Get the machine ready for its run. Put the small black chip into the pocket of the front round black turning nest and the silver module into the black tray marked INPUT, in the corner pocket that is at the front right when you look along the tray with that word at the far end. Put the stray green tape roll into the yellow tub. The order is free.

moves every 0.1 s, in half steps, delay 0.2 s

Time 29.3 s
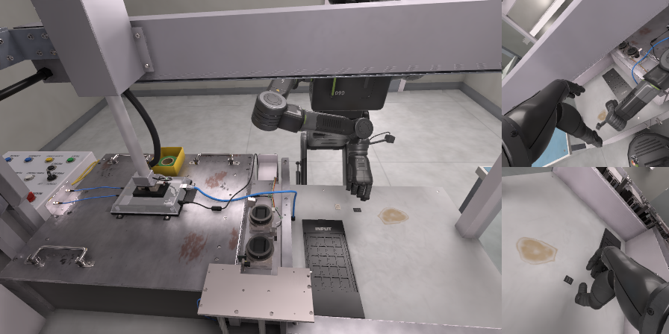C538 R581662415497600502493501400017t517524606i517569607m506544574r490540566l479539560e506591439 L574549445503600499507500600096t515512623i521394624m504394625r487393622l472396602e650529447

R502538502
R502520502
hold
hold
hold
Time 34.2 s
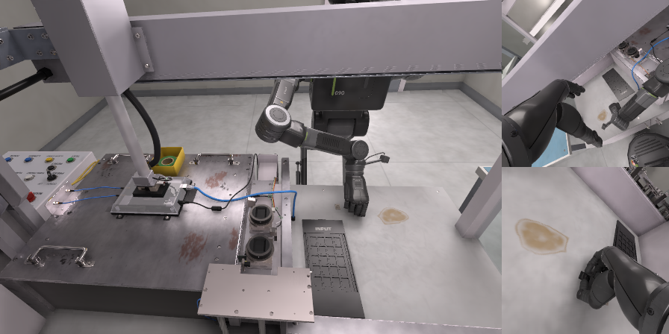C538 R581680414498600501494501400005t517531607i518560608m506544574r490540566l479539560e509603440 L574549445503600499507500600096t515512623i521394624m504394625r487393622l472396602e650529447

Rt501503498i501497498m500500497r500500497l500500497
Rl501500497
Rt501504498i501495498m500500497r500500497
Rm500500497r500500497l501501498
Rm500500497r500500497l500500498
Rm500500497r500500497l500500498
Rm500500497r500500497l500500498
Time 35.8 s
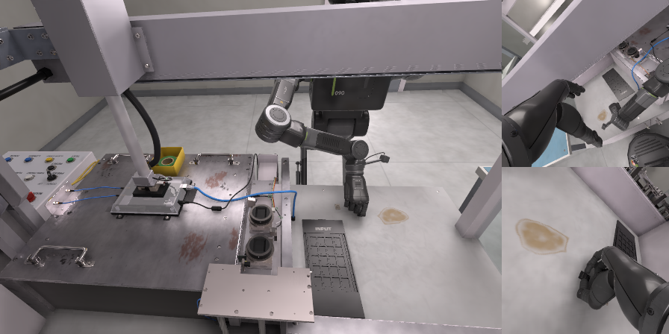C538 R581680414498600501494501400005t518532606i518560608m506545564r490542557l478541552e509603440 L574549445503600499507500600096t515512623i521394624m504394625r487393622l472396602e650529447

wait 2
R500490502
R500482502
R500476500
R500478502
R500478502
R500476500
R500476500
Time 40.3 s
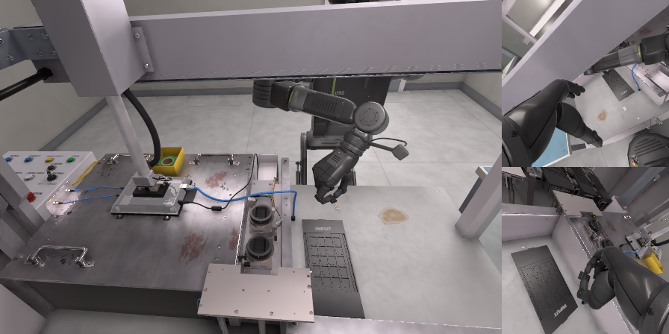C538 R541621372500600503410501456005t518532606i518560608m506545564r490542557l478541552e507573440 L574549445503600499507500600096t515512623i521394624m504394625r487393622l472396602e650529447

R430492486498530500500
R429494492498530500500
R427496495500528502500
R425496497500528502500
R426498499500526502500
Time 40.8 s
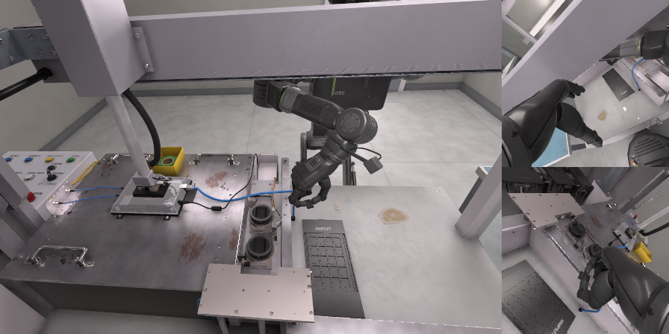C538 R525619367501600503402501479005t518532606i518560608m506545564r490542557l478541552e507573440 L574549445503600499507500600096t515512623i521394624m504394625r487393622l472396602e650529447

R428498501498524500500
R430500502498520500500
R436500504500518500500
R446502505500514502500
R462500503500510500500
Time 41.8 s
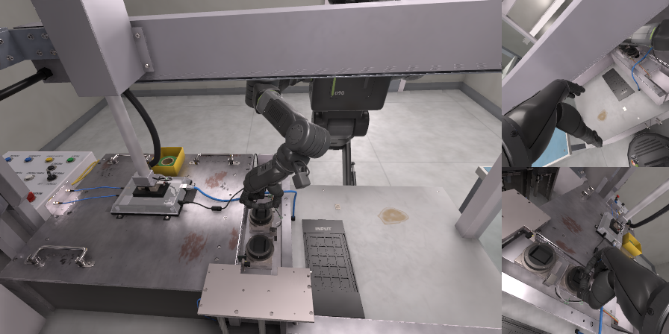C538 R497620367502600503400501508005t518532606i518560608m506545564r490542557l478541552e502574442 L574549445503600499507500600096t515512623i521394624m504394625r487393622l472396602e650529447

hold
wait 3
R504496502t499503499i501494497
hold
hold
hold
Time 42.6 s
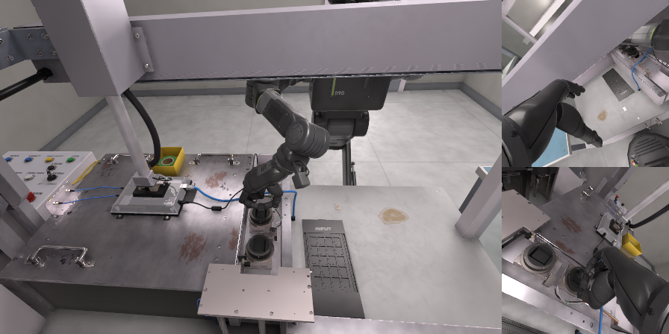C538 R497620367501600503400501508005t517532607i518560608m506545564r490542557l478541552e502574442 L574549445503600499507500600096t515512623i521394624m504394625r487393622l472396602e650529447

hold
R502498504
R502500504
R500502504500502500500
R500504504
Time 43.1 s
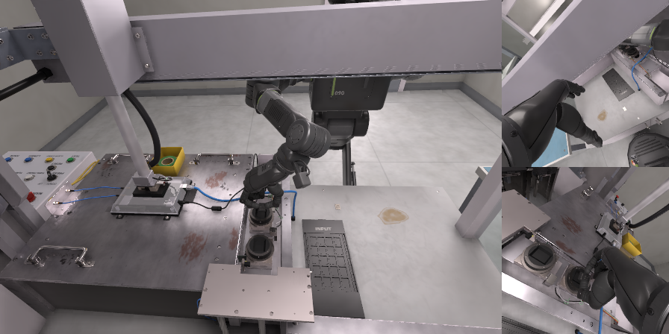C538 R498620367501600503400501508005t517532607i519559608m506545564r490542557l478541552e502574441 L574549445503600499507500600096t515512623i521394624m504394625r487393622l472396602e650529447

R500506504
R502506504
R502506504
R502506504
R500508502500502500500
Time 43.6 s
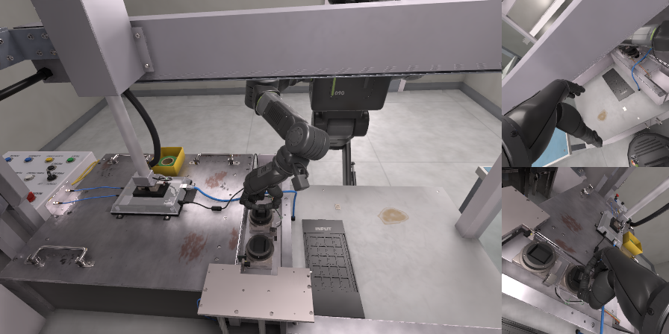C538 R497622367501600503400501509005t517532607i519559608m506545564r490542557l478541552e501575442 L574549445503600499507500600096t515512623i521394624m504394625r487393622l472396602e650529447

R502508502
R502506502
R502504502
R502502502
R502502502
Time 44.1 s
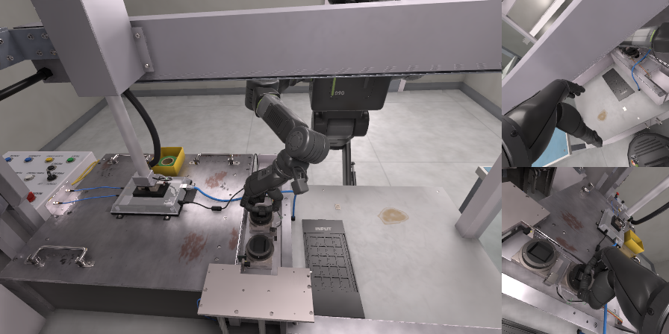C538 R497624367501600503400501510005t517532607i519559608m506545564r490542557l478541552e501576441 L574549445503600499507500600096t515512623i521394624m504394625r487393622l472396602e650529447

hold
Rt501504497i501496498
R502498502
hold
hold
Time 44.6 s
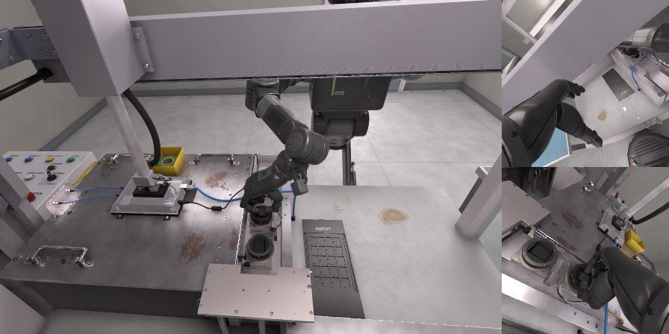C538 R497625367502600503400501510005t517532607i519559608m506545564r490542557l478541552e501577441 L574549445503600499507501600096t515512623i521394624m504394625r487393622l472396602e650529447

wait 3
Rt500502499i500497499
Rt500501500i500499500
Rt500499500i500501500
Rt500498500i500502500
Rt500497501i500503500
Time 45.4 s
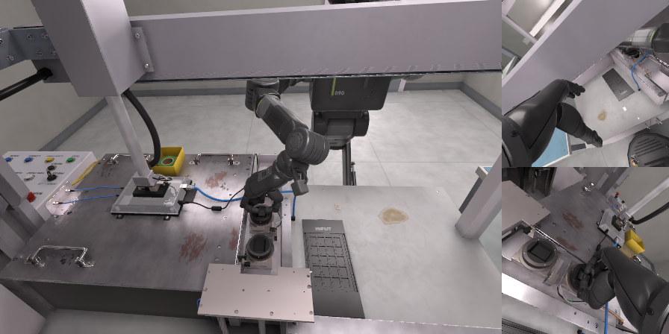C538 R497625367501600503400501510005t518532607i519559608m506545564r490542557l478541552e501577441 L574549445503600499507500600096t515512623i521394624m504394625r487393622l472396602e650529447

Rt500497500i500503500
Rt500496500i500503500
hold
hold
hold
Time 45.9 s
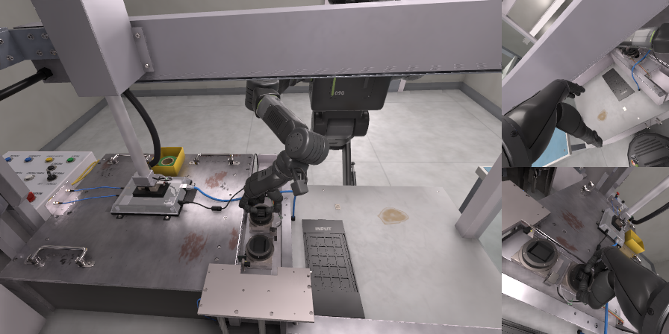C538 R497625367501600503400501510010t518528607i519563608m506545564r490542557l478541552e501577441 L574549445503600499507500600096t515512623i521394624m504394625r487393622l472396602e650529447

R500482504t500499500i500502500m500500501
R501466506500498502500t499493500i499508500m500499505r500498503l501498503
R495452516499492506500t497488502i497513500m500500506r501497504l500499503
R489454531499484510500t497486507i497516506m500500506r501497504
R480462544499476514500t498486513i498517515m500500505r500500505l500500502
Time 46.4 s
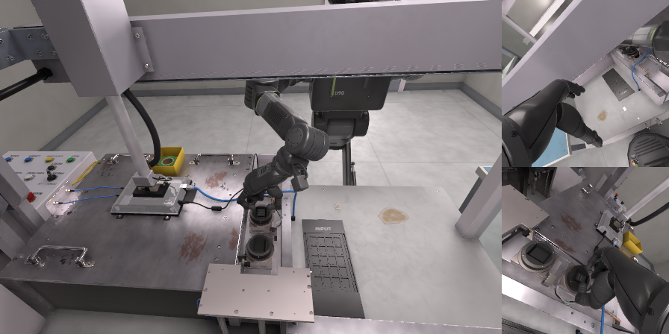C538 R497621368501600503400501509019t517522607i518569608m506544568r490541559l478540554e501575442 L574549445503600499507500600096t515512623i521394624m504394625r487393622l472396602e650529447

R477474552499470516500t500485514i499517515
R477482556500468518500t503483509i500516509r500501503l500500502
R475484558497468516500t503483503i500513502r500500502
R472486565497470516500t500488500i500509499m500500501l500500502
R464486572497472514500t498494499l501499502
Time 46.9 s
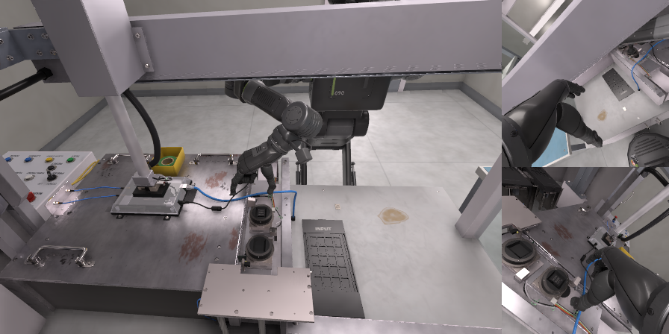C538 R492614379488599500402488487060t517497624i515599625m506544574r490540565l478540557e486570451 L574549445503600499507500600096t515512623i521394624m504394625r487393622l472396602e650529447

R457490578499476510500
R451490583499478506500
R449494585500482504500
R449494585500482502500
R449494581500484502500
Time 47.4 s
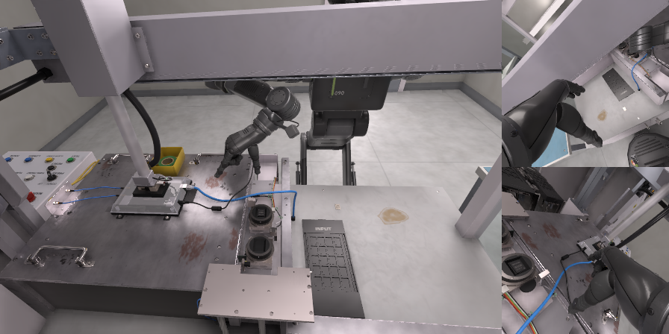C538 R481612396479598494408478467072t515488623i515605624m506544574r490540566l479539559e468569469 L574549445503600499507500600096t515512623i521394624m504394625r487393622l472396602e650529447

R447494581500484502500
R447494583498484502500
R447494585498484502500
R449492585500486502500
R451492585
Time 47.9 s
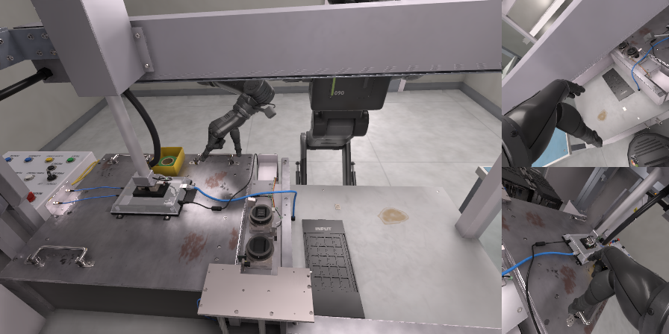C538 R468611416479597490414476454072t515488623i515605624m506544574r490540566l479539559e455575495 L574549445503600499507500600096t515512623i521394624m504394625r487393622l472396602e650529447

R451490583500500500500
R451490583502506498500
R451488583502508498500
R453488583504510496500
R453486583502512496500e517546577
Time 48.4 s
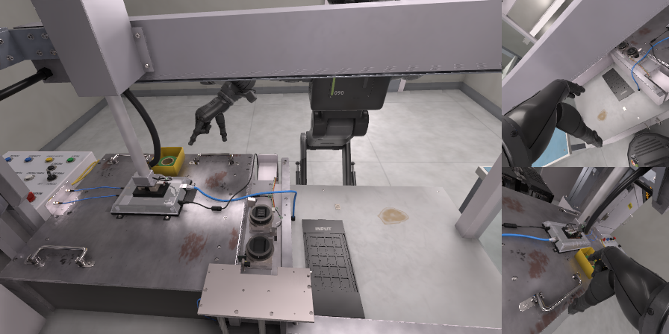C538 R455610436479597490416477452072t515488623i515605624m506544574r490540566l479539559e451585522 L574549445503600499507501600096t515512623i521394624m504394625r487393622l472396602e650529447

R453486581504512496500e518548571
R453488583504510498500e524548566
R453490583504510498500e528542562
R453490583502512498500
R453490581502512496500
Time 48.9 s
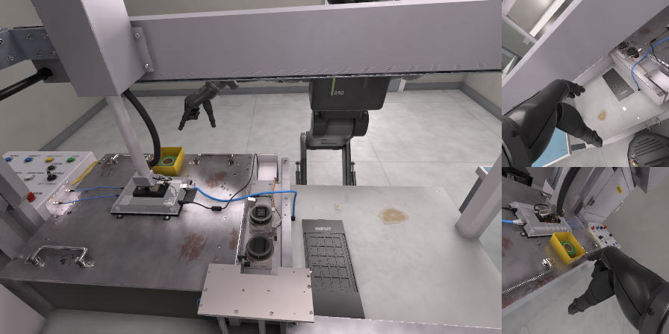C538 R443607456481598493411480459072t515488623i515605624m506544574r490540566l479539559e455596540 L574549445503600499507501600096t515512623i521394624m504394625r487393622l472396602e650529447

R458490572502510498500
R467490559502508498500
R476492544502506498500
R483494532e514498525
R491496515e508494517
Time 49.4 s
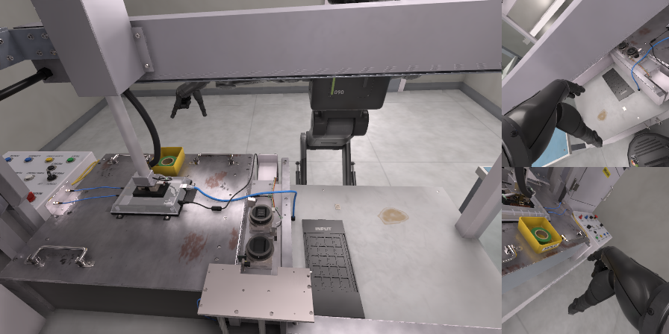C538 R433605474484599496408483466072t515488623i515605624m506544574r490540566l479539559e462603553 L574549445503600499507501600096t515512623i521394624m504394625r487393622l472396602e650529447

R498498504
hold
hold
hold
R502498498
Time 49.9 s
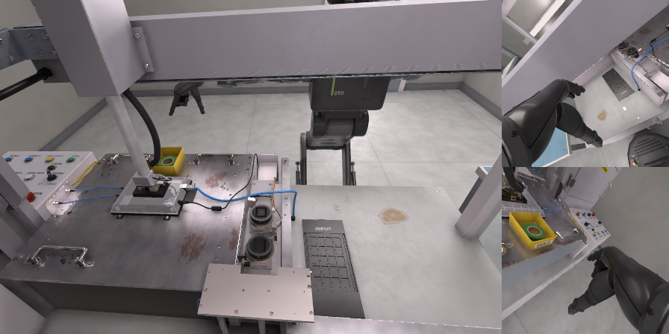C538 R431605477484599496407484467072t515488623i515605624m506544574r490540566l479539559e464603556 L574549445503600499507501600096t515512623i521394624m504394625r487393622l472396602e650529447

hold
R501498494
R501500494500502500500
hold
R502498498
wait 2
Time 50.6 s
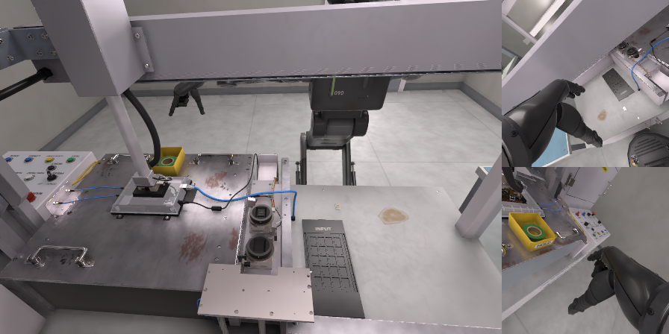C538 R431605477484599496407484468072t515488623i515605624m506544574r490540566l479539559e463603556 L574549445503600499507501600096t515512623i521394624m504394625r487393622l472396602e650529447

Lm500501500
Li498500500m500515500r500508501l500501501
Li496500500m500547485r500538496l502520507
Li495500500m501554465r502562471l505552498
Lm502539454r503551451l507561471
Li498500500m502516466r503524453l505539452
Ll502512465
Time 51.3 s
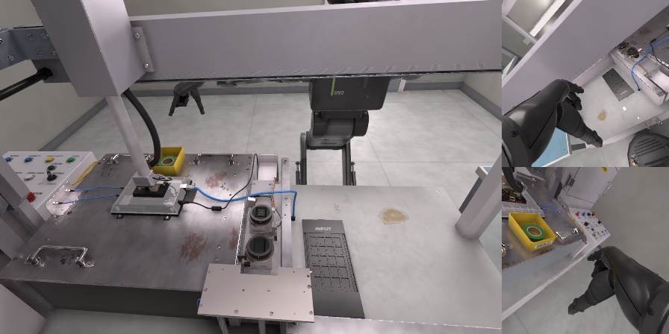C538 R431605477484599496407484468072t515488623i515605624m506544574r490540566l479539559e463603556 L574549445503600499507501600075t515512623i517395624m505448599r488449604l475437606e650529447

Lr500500491l500499484
Lr500500498l501500497
L502508496t500495501i500505501r500500499l500499497e502496502
L499522492t500489502i500511502e509494505
L499540488t500488501i500512501e517492511
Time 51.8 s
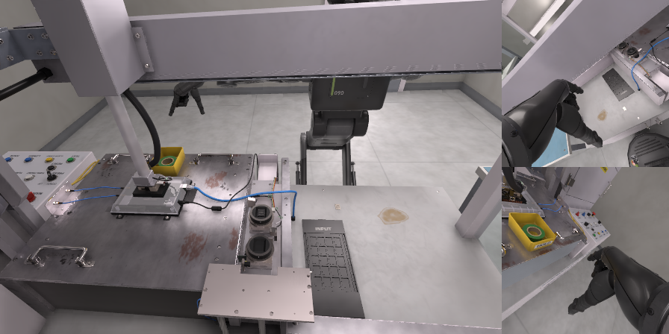C538 R431605477484599496407484468072t515488623i515605624m506544574r490540566l479539559e463603556 L574549445503600499507501600071t515512623i515395624m506457575r490460567l479462562e650529447

L497560484t500489499i500513494e521492512
L494574478t500490494i500511490e522488516
L492586475t500489487i501511483e515486515
L491592471t501489484i501510488e506500499
L489594469t501491488i501509493e494518480
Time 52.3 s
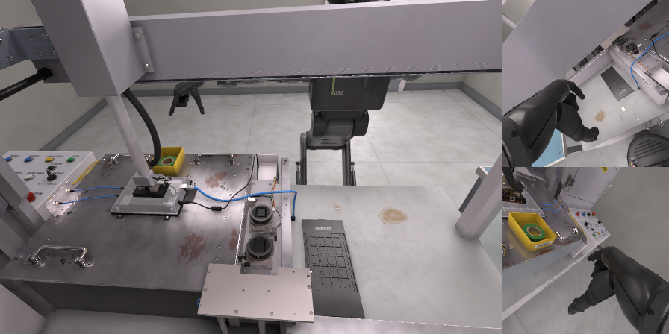C538 R431605477484599496407484468072t515488623i515605624m506544574r490540566l479539559e463603556 L572562442503600499507501600041t515493621i516417617m506457575r490460566l478461560e654527450

L487594463t500495494i500503499e485532467
L486592457t500497498i500502500e481536466
L484590453i500501500
L484588453500498500500t500494499i501506498m500500498r500499498l501500499e476550458
L484588453t500499500i500501500m500500499r500499500l501500500e472554458
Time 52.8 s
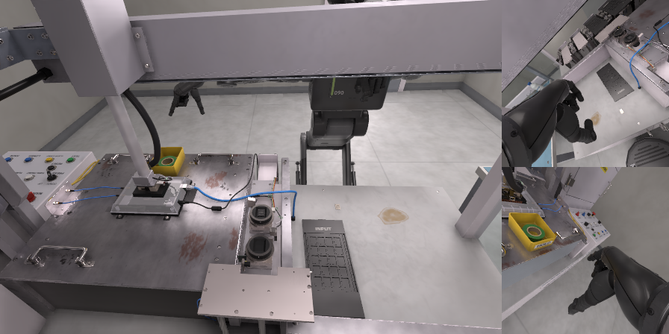C538 R431605477484599496407484468072t515488623i515605624m506544574r490540566l479539559e463602556 L569585434503600499507500600025t516482607i517426608m506457575r490460566l478461560e653532446

L484590451t500495499i500505499m500500498r500500499l500500499
L486582453t500501500i499497501m500500501r500500501l500500501
L486572461t500501500
L491554471498498502500
L494540478i500499500
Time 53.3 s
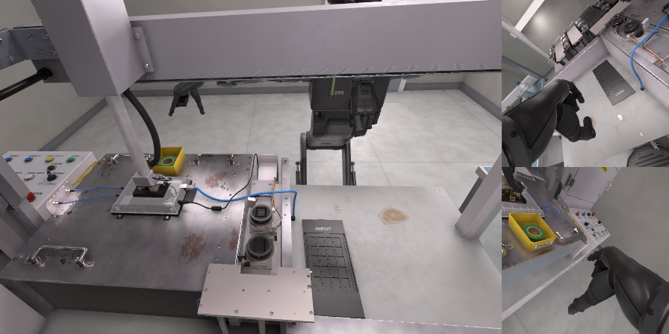C538 R431605477484599496407484468072t515488623i515605624m506544574r490540566l479539559e463602556 L565606423504600500507500600020t516478606i517429607m506457574r490460566l479461560e648544436

L497524484
L499512492
L502502498500500500500
hold
hold
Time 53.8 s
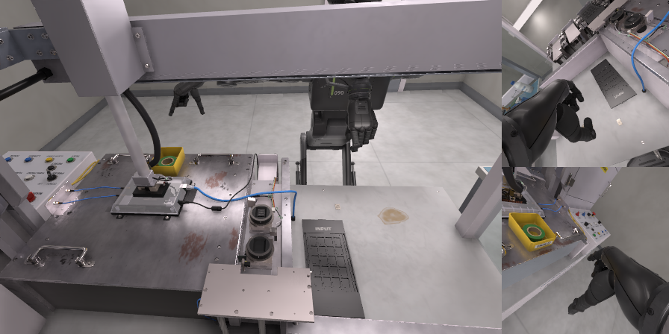C538 R431605477484599496407484468072t515488623i515605624m506544574r490540566l479539559e463602556 L563613419503600499506501600022t516479606i517427608m506457574r490459566l479461560e646549433

hold
hold
L504498498
hold
L504498498
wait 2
R502502498e503484512 L502504498e498510496
R500514498e509450533 L502516498e498548482
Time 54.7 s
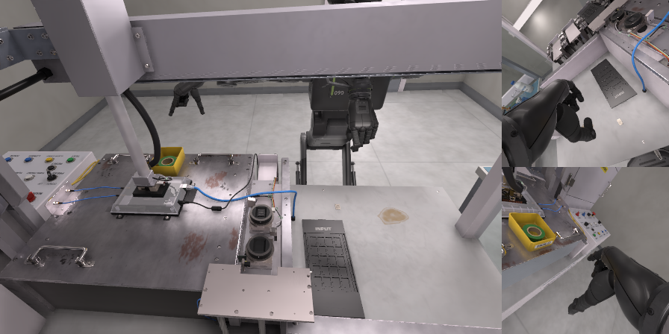C538 R431605477484599496407484468072t515488623i515605624m506544574r490540566l479539559e463602556 L563613419503600499506501600022t516479606i517427608m506457574r490459566l479461560e646549433

R502532498502500500500e518430547 L502534498502500500500e499590468
R502548498e528426544 L502552498e498618460
R504558496e533432533 L502562496e494624460
R502552496e532452519 L502556498e493606468
R502544498e529472509 L502546498e492590475
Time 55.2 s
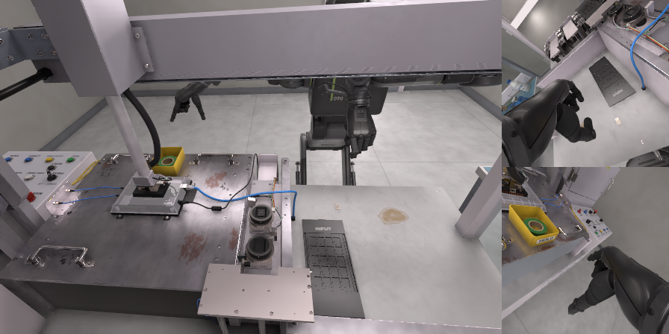C538 R431612476484599497407484467072t515488623i515605624m506544574r490540566l479539559e466592563 L563620419503600500506500600022t516479606i517427608m506457574r490459566l479461560e647563428

R502538500500500500500e528484501 L502540500e490578477
R502542502e532482501 L500546500e488590475
R502540500e534482497 L500544500e486588475
R502540500e538482495 L502540500e484592475
R502534500e543482492 L502532500e482590476
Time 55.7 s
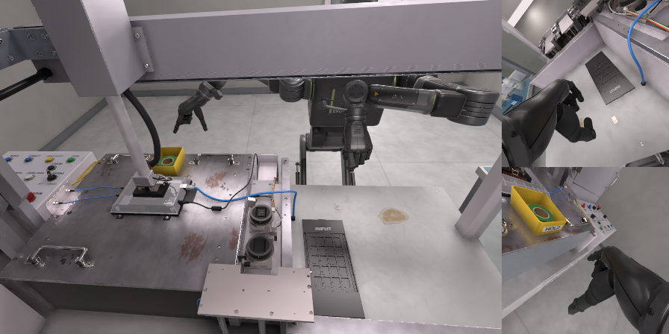C538 R431624476484599498407484467072t515488623i515605624m506544574r490540566l479539559e474583565 L563633418503600500506500600022t516479606i517427608m506457574r490459566l479461560e645587421

R502522504498500500500e547476490 L502520502e478584478
R502504504e535472493 L502506504498500500500e481558488
Re518480498 L502496504e488524497
hold
hold
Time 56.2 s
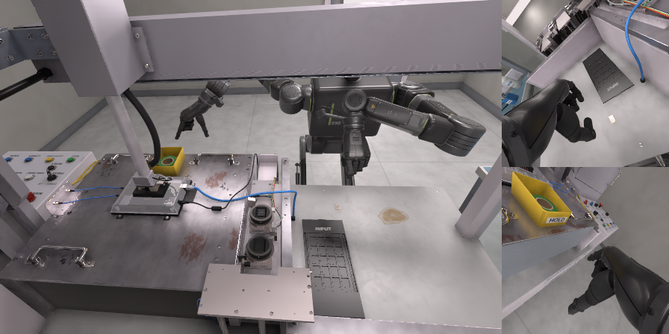C538 R431630476484599497407484467072t515488623i515605624m506544574r490540566l479539559e484578563 L563638419503600499506500600022t516479606i517427608m506457574r490459566l479461560e641607416

hold
L502510498
L502522498e504496500
L502538500e506490501
L502548500e510484501
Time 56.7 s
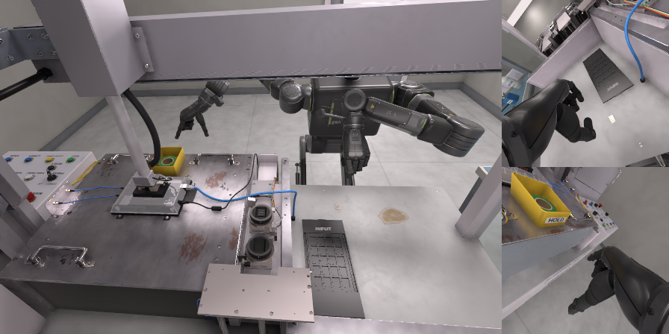C538 R431630477484599497407484467072t515488623i515605624m506544574r490540566l479539559e484577563 L563638419503600499506501600022t516479606i517427608m506457574r490459566l479461560e641608416

L500558500e508484501
L500564500e502480502
L502568500e500498500
L502568500e498520498
L502566500e498536496
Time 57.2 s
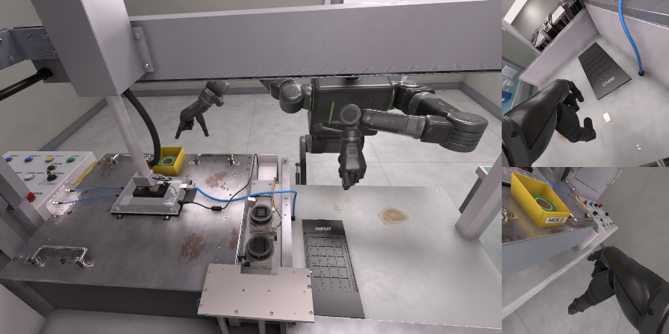C538 R431630477484599497407484467072t515488623i515605624m506544574r490540566l479539559e484577563 L563652419503600499506501600022t516479606i517427608m506457574r490459566l479461560e643604417

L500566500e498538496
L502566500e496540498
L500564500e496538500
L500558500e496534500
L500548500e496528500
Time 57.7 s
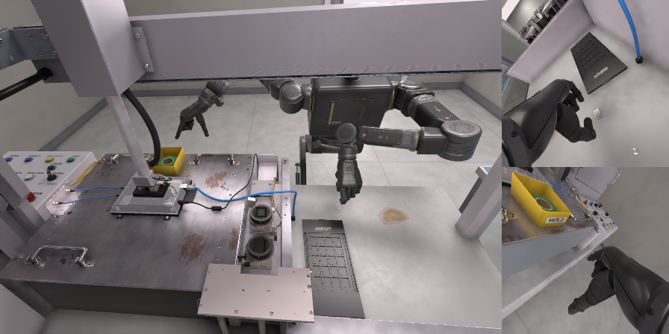C538 R431630476484599497407484467072t515488623i515605624m506544574r490540566l479539559e484577563 L563669419503600499506501600022t516479606i517427608m506457574r490459566l479461560e642611416

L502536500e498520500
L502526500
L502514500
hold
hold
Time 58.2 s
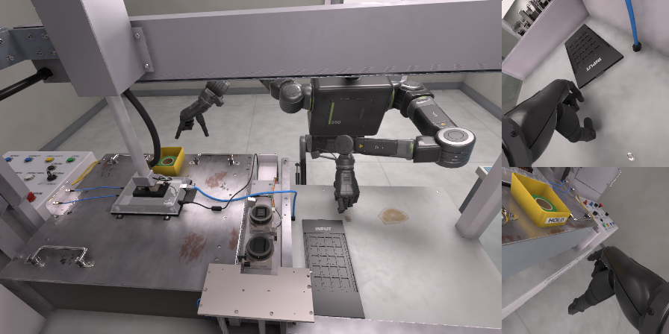C538 R431630476484599497407484468072t515488623i515605624m506544574r490540566l479539559e484577563 L563679419503600499506501600022t516479606i517427608m506457574r490459566l479461560e641617416

hold
L503494494
L507490487500498502500
L512488477500496502500
L513488469502496502500
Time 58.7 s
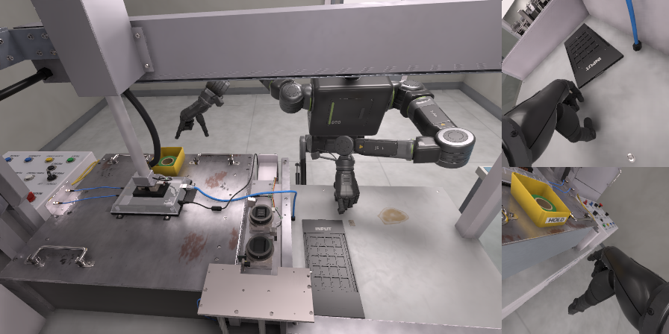C538 R431630476484599497407484467072t515488623i515605624m506544574r490540566l479539559e484577563 L563679418503600499506501600022t516479606i517427608m506457574r490459566l479461560e642618416

L516492460500494500500
L518496456500494500500
L516500460500494500500
L515498465
L512500475500496500500e510492499
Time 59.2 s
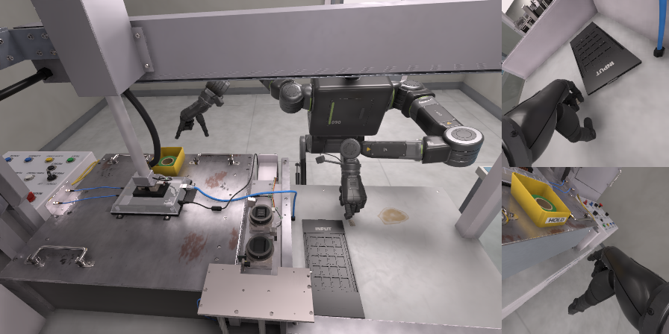C538 R431630476484599497407484467072t515488623i515605624m506544574r490540566l479539559e484577563 L566677409502600500501500600022t516479606i517427608m506457574r490459566l479461560e646617416

L508498481
hold
hold
L502500500
hold
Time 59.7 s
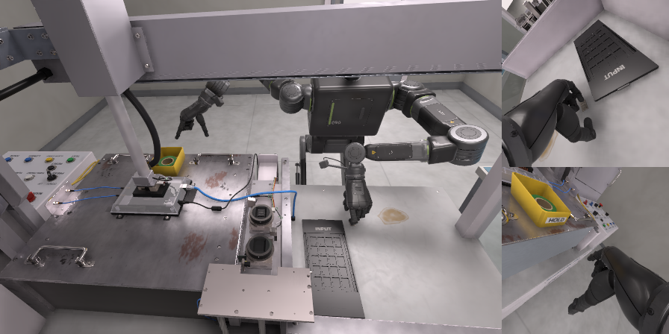C538 R431630476484599497407484467072t515488623i515605624m506544574r490540566l479539559e484577563 L568677404502600500499500600022t516479606i517427608m506457574r490459566l479461560e649616416

hold
hold
hold
L502498502
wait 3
L504500496
L505502491
L509504485
L510504481
L510506481498498500500
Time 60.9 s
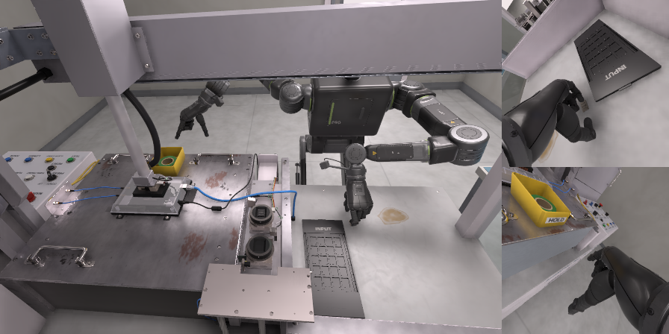C538 R431630476484599497407484467072t515488623i515605624m506544574r490540566l479539559e484577563 L569678403502600500499500600022t516479606i517427608m506457574r490459566l479461560e650616416

L509506483
L507508489
L505506491
L502504498
hold
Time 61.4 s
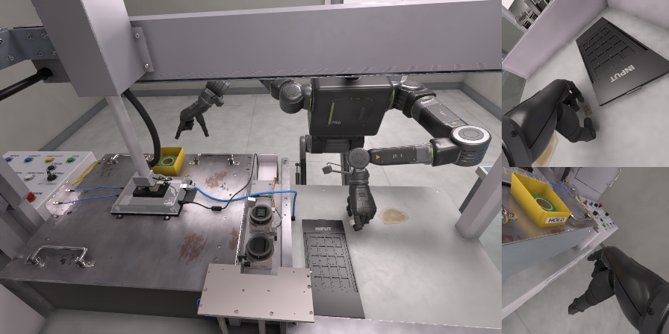C538 R431630476484599497407484467072t515488623i515605624m506544574r490540566l479539559e484577563 L570679400503600499498501600022t516479606i517427608m506457574r490459566l479461560e652617417

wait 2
L502500500
hold
L502502500
hold
L502502500
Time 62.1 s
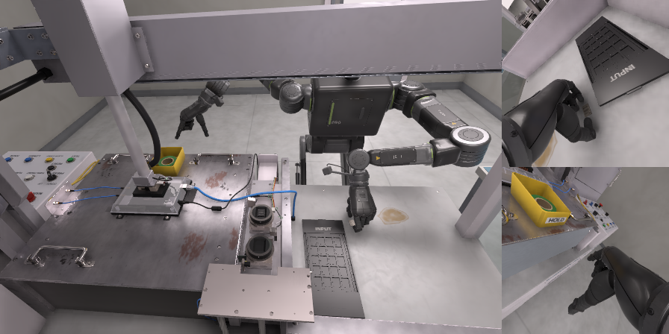C538 R431630476484599497407484467072t515488623i515605624m506544574r490540566l479539559e484577563 L570680399502600499498501600022t516479606i517427608m506457574r490459566l479461560e652617417

hold
L502502500
L502502500
L502502502
L502502502
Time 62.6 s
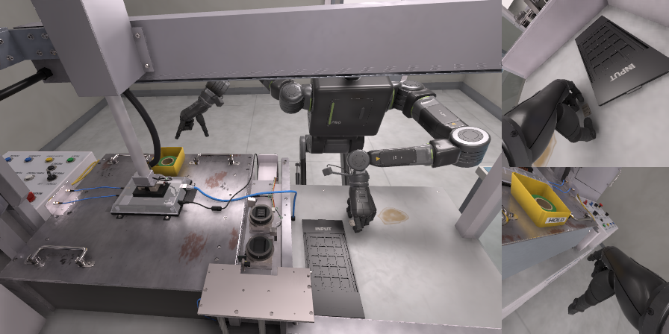C538 R431630476484599497407484467072t515488623i515605624m506544574r490540566l479539559e484577563 L570681399502600499498501600022t516479606i517427608m506457574r490459566l479461560e652618417

hold
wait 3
Lt501495501i501504501
hold
Li500505501
Lt500498500i500505500
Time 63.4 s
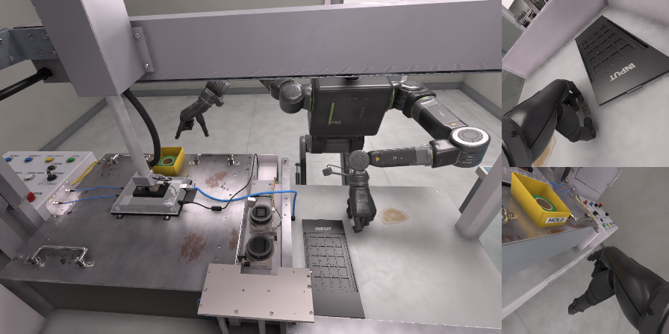C538 R431630476484599497407484467072t515488623i515605624m506544574r490540566l479539559e484577563 L570681399502600499498501600019t517477607i517429607m506457574r490459566l479461560e652618417

Li500505500
Lt500498499i500505500
Lt500497500i500505501
Lt501496500i501504500
Lt500500499i500501500l500500499
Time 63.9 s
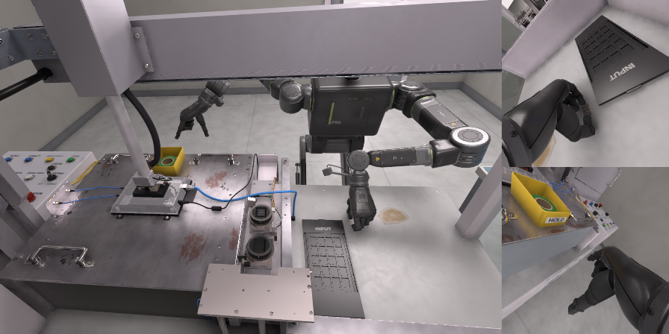C538 R431630476484599497407484467072t515488623i515605624m506544574r490540566l479539559e484577563 L570681399502600499498501600011t517473606i518437607m506457574r490459566l479461560e652618417

Lt500497498i500503498m500500498r500500498l500500498
Li500503498m500500497r500500497l501500497
L502500500t501496499i501504499m500500497
Lt500497499m500500497r500500497l501500497
Lm500500497r500500497
Lm500500497l500500498
Lm500500497r500500497l500500498
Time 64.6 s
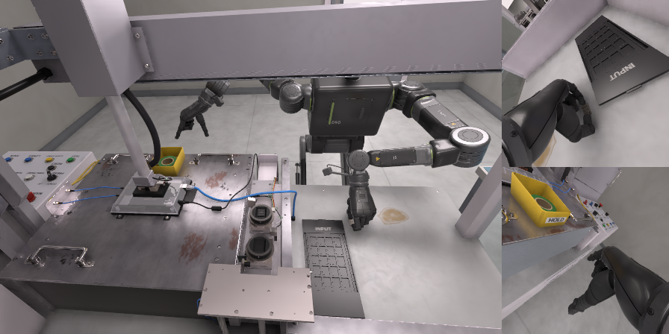C538 R431630477484599497407484467072t515488623i515605624m506544574r490540566l479539559e484577563 L571681399502600499498501600010t518472607i518436608m506457571r490460563l479461557e652618417

hold
Lm500500497r499499498l500499498
hold
hold
L500500500m500499499r500499499l500499499
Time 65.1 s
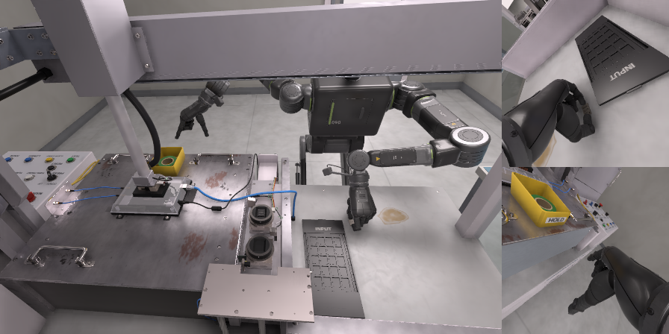C538 R431630477484599497407484467072t515488623i515605624m506544574r490540566l479539559e484577563 L571681399502600499498501600010t517472607i518436608m507457566r490460559l479460553e652618417

hold
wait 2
L502492500
L502486500
L502478500
L502478500
